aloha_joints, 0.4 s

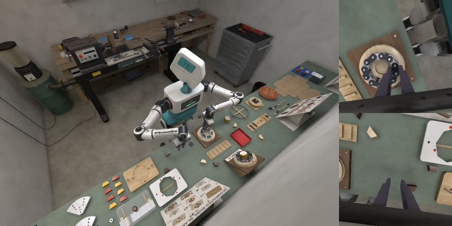R joints 103 61 -86 117 103 -101 56, 388 -267 1010, 0 0 -100, 1 -100 0, 30. L joints 92 27 -87 125 94 -93 -6, 314 66 932, 0 0 -100, -97 24 0, 20. Torso joints 342. Base. Camera 757 -598 2095, -52 32 -79, 54 84 -1
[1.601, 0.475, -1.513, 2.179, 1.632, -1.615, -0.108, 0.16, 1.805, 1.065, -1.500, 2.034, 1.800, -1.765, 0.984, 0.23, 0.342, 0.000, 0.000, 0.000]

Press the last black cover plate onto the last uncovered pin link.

[1.592, 0.476, -1.521, 2.180, 1.619, -1.609, -0.110, 0.00, 1.805, 1.065, -1.500, 2.034, 1.800, -1.765, 0.983, 0.23, 0.342, 0.000, 0.000, 0.000]
